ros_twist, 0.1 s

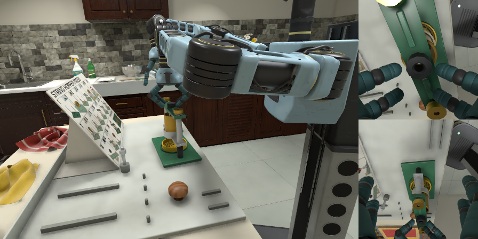R 527 -71 241, -10 24 -97, -92 -38 0, 112, tips 18 -66 131, 19 66 131, -19 66 131, -19 -66 131. L 452 107 181, 1 0 -100, -99 -14 -1, 36, tips 19 26 111, 19 -26 111, -19 -26 111, -19 26 111. Base. Camera 295 754 377, 19 -92 -34, -98 -18 -4

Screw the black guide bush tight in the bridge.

right_twist: {linear: {x: 0.000, y: 0.000, z: 0.000}, angular: {x: 0.00, y: 0.00, z: 0.00}}
right_gripper: {position: 0.112}
right_thumb: {thumb_x: 0.000, thumb_y: 0.000, thumb_z: 0.000}
right_index: {index_x: 0.000, index_y: 0.000, index_z: 0.000}
right_middle: {middle_x: 0.000, middle_y: 0.000, middle_z: 0.000}
right_ring: {ring_x: 0.000, ring_y: 0.000, ring_z: 0.000}
left_twist: {linear: {x: -0.021, y: -0.018, z: 0.001}, angular: {x: 0.02, y: 0.00, z: 1.46}}
left_gripper: {position: 0.037}
left_thumb: {thumb_x: 0.000, thumb_y: 0.000, thumb_z: 0.000}
left_index: {index_x: 0.000, index_y: 0.000, index_z: 0.000}
left_middle: {middle_x: 0.000, middle_y: 0.000, middle_z: 0.000}
left_ring: {ring_x: 0.000, ring_y: 0.000, ring_z: 0.000}
cmd_vel: {linear: {x: 0.000, y: 0.000}, angular: {z: 0.00}}
